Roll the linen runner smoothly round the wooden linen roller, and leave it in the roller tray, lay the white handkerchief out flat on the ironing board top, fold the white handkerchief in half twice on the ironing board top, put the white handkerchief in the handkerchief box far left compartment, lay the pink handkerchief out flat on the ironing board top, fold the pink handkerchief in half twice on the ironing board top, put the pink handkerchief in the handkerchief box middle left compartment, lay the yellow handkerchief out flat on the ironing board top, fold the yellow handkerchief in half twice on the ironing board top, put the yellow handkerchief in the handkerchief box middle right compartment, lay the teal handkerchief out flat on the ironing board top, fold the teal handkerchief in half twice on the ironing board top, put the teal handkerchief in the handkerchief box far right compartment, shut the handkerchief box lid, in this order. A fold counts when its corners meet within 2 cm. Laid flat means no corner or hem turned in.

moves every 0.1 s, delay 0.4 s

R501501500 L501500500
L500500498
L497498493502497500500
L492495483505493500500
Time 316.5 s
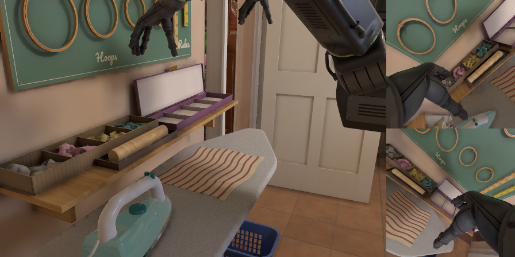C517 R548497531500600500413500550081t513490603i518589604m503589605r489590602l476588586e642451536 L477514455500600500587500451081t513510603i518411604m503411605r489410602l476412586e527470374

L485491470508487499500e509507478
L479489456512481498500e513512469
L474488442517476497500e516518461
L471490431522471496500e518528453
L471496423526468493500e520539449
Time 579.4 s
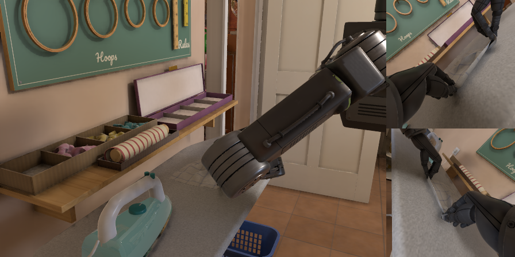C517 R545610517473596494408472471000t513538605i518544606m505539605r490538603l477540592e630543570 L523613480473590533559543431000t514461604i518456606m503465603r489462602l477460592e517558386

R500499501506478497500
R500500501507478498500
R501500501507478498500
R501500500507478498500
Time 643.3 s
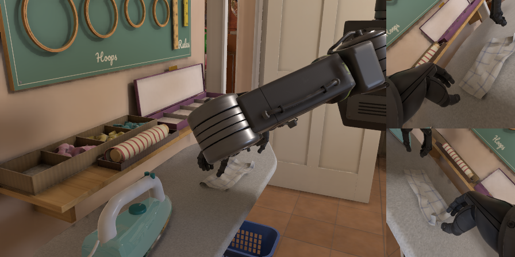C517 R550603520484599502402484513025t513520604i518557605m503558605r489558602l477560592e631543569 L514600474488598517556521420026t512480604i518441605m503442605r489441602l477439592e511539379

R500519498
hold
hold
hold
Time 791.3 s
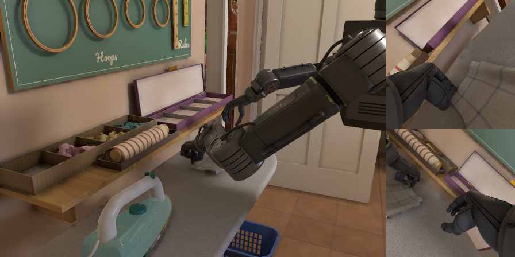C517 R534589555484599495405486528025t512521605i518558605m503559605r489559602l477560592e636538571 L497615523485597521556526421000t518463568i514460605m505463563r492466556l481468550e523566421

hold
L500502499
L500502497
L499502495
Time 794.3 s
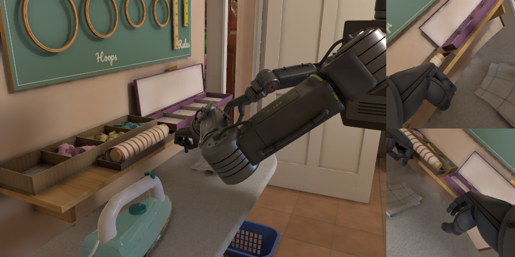C517 R534589555484599495405486528025t512521605i518558605m503559605r489559602l477560592e636538571 L492598508483597520563526427000t518463568i514460605m505463563r492466556l481468550e517561406

L494483456499497500500
L497490474
hold
hold
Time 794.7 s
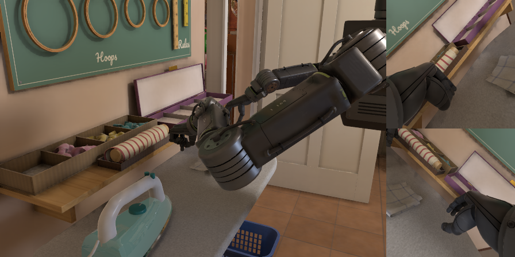C517 R534589555484599495405486528025t512521605i518558605m503559605r489559602l477560592e636538571 L489590492482596519567527430000t518463568i514460605m505463563r492466556l481468550e516557392

hold
hold
Li500499500
Lt500500507i499492502m500500503r500500501
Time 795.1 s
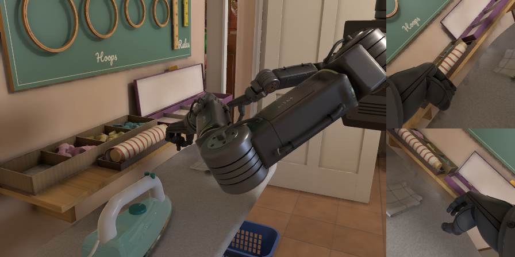C517 R534588554484599495405486528025t512521605i518558605m503559605r489559602l477560592e636538571 L487586482481597518568526432000t518463568i514460605m505463563r492466556l481468550e516553382

Lt498507524i499476504m499496518r500501511l501501504
Lt496528536i500462502m498478536r499493531l501499522
Lt496543529i502464499m499456538r498463545l498479539
Lt497539513i502474496m499456523r498448535l494454534
Lt499525500i502486497m500467507r499455515l495448514
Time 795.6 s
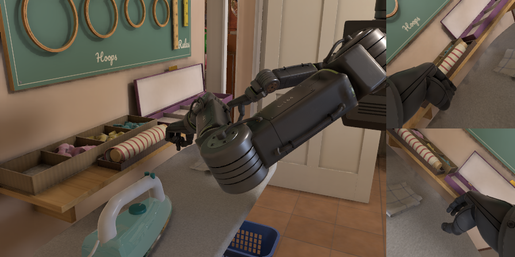C517 R534588554484599495405486528025t512521605i518558605m503559605r489559602l477560592e636538571 L487586481481597518568526432000t518463569i514458605m505464563r492466556l481468550e516553382

Li503493498m500484500r500476501l497463497
Lt500505499r500489498l501488496
Ll500494497
Ll501498499
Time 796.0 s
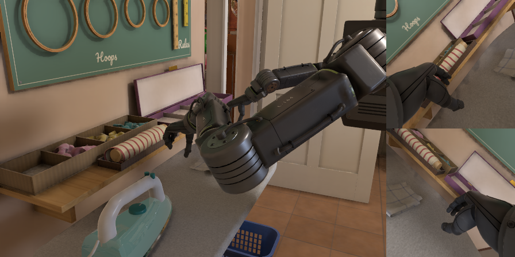C517 R534589555484599495405486528025t512521605i518558605m503559605r489559602l477560592e636538571 L487586481481597518568526432065t513500606i515418606m503427606r490437602l478450590e516553382

L503504507499502500500t500495501i500505501m500504500r500504500l500499500
L507509520496506500500m500505500r500505500l500502501e494501521
L510514532493510500500t500492501i500507501m500509500l500503502
L512516539491513500500t500493500i500506500m500505500r500504500
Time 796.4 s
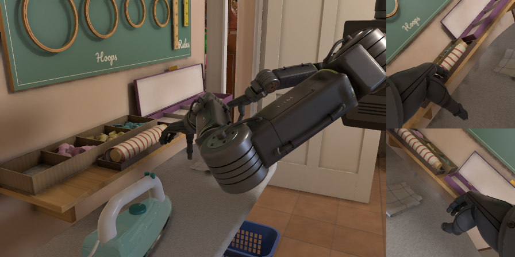C517 R534589555484599495405486528025t512521605i518558605m503559605r489559602l477560592e636538571 L487586481481597518568526432081t513510603i518411604m503411606r489411603l477416588e516553382

L513516540490514500500m500508500r500509500l500506503
L512515539490515500500t499495500i500504500m500505500r500510500
L510515536490515500500t499494500i500508500m500509500r500511500l500508502
L510516534490515500500t500493500i500511500m500505500r500505500l500505502
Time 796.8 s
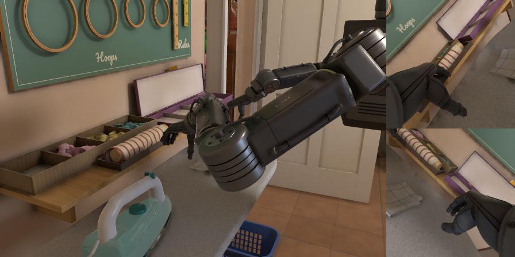C517 R534588554484599495405486528025t512521605i518558605m503559605r489559602l477560592e636538571 L488588486482597516565524428076t513505604i518417605m504416606r490415602l476416588e515553386

L508516532490514500500t500489500i500511500m500509500r500507500l500507501
L507516530490514500500t500498500i500499500m500501500l500506500
L506517528490514500500t500492500i500502500m500503500r500506500l500507500
L506517525491514501500t500499500i500503500m500503500r500502500l500500499
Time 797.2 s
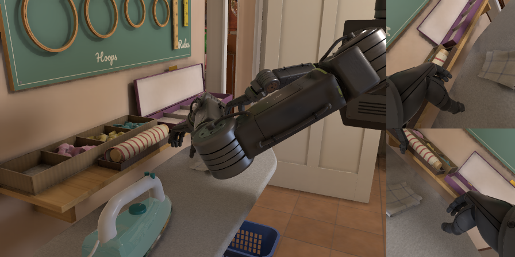C517 R534589555484599495405486528025t512521605i518558605m503559605r489559602l477560592e636538571 L492593498484598507553515417061t512498604i518424605m504425606r490426602l477423591e513554399

L506518522491515501500t500493500i500511500m500509500r500506500l500503500
L504517520491514501500t500490500i500512500m500512500r500511500l500509500
L503518517492512500500t500489500i500512500m500513500r500512500l500513500
L501517514t500490500i500506500m500506500r500506500
